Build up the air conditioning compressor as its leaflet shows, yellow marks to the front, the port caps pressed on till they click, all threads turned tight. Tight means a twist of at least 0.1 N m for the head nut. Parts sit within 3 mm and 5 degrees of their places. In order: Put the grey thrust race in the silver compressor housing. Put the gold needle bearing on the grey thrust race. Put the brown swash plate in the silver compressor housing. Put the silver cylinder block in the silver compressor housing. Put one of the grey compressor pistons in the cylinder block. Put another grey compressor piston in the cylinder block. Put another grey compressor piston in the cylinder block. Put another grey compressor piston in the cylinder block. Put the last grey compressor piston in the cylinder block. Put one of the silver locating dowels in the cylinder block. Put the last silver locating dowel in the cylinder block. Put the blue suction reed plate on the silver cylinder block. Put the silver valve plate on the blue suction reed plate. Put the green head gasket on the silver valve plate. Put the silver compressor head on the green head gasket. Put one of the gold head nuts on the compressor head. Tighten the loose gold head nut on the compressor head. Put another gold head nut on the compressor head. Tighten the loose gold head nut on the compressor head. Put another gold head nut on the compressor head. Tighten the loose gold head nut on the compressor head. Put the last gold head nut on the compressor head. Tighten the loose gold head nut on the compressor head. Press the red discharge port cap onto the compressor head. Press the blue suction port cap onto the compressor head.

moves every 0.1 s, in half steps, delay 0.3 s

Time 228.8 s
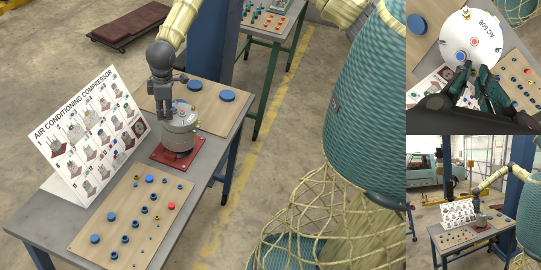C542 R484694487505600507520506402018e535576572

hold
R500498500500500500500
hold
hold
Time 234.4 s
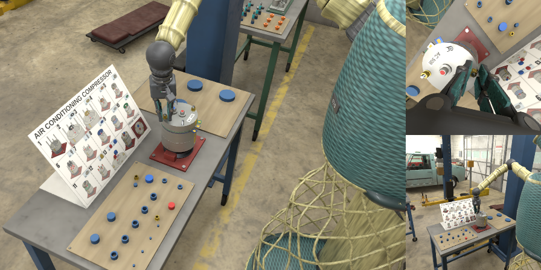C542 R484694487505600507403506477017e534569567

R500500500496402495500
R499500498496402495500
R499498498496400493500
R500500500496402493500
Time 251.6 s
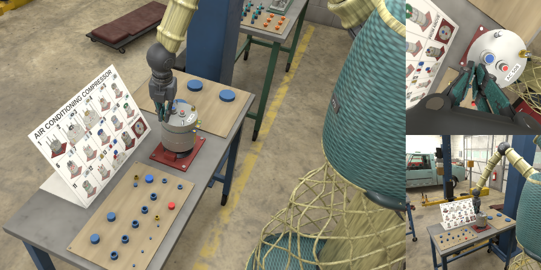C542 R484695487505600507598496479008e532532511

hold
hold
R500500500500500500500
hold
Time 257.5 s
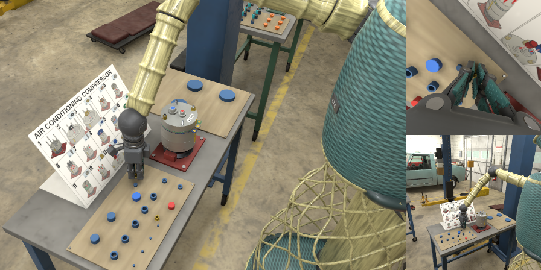C542 R462734454500600499496500600008e509585517

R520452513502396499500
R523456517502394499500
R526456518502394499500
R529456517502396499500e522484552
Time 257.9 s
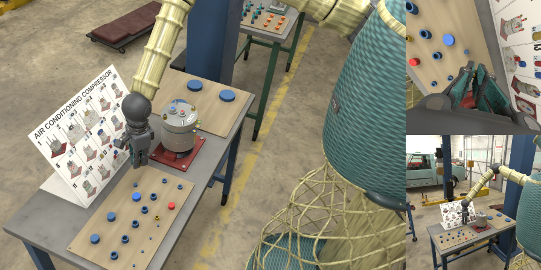C542 R466719457499600500433500574008e514578531

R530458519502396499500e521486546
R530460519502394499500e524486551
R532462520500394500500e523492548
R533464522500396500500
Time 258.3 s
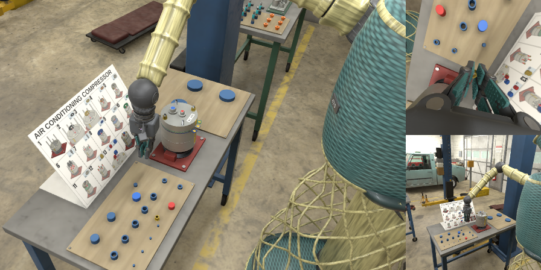C542 R471711461500600500401500513008e517576540

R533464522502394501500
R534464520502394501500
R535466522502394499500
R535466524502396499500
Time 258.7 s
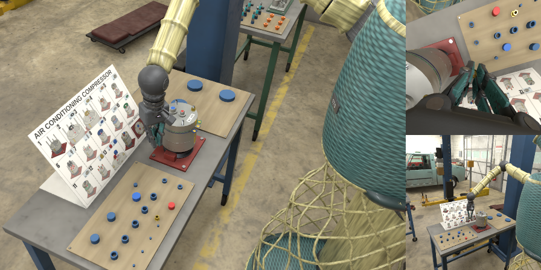C542 R479701466500600499429499430008e524572554

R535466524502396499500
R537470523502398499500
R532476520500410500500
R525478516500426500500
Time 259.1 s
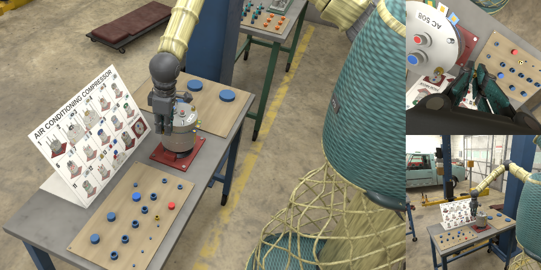C542 R487693471499600500502500400008e531570564

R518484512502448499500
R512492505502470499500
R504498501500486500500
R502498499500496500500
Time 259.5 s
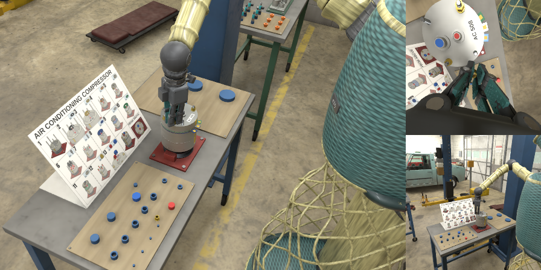C542 R493688475500600499557500418008e535570570

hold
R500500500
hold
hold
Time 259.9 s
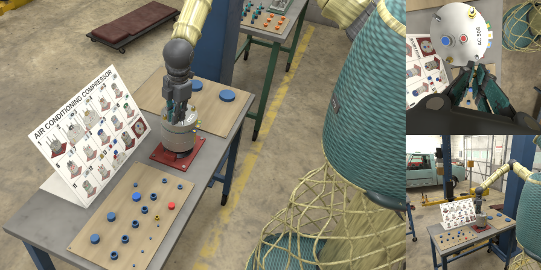C542 R494687476500600500568500427008e536570571

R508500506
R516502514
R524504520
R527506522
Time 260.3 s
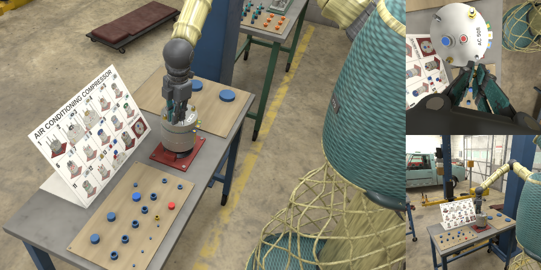C542 R494687476500600500568500427008e536570571

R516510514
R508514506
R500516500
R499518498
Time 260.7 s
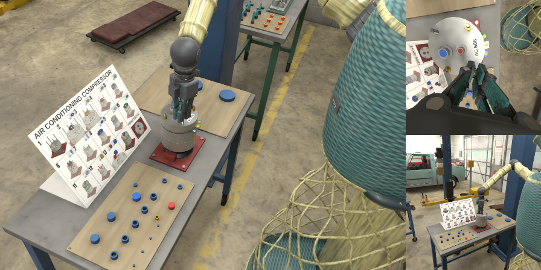C542 R499689481500600500568500427008e540570575

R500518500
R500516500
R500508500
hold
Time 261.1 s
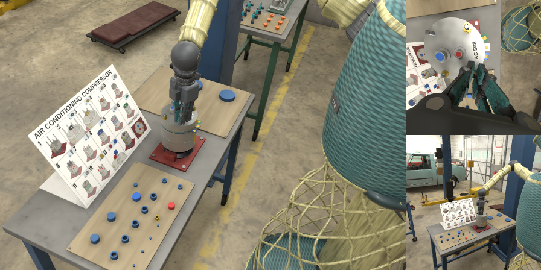C542 R500693481500600500568500427008e539572575

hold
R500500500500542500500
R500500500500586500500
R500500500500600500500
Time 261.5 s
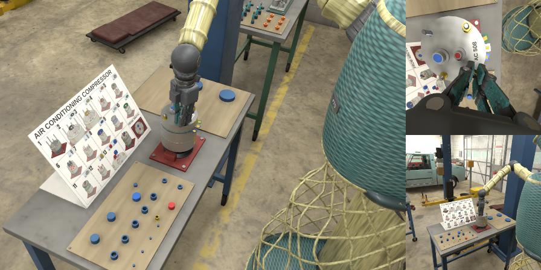C542 R500694481500600500568500427008e538573575

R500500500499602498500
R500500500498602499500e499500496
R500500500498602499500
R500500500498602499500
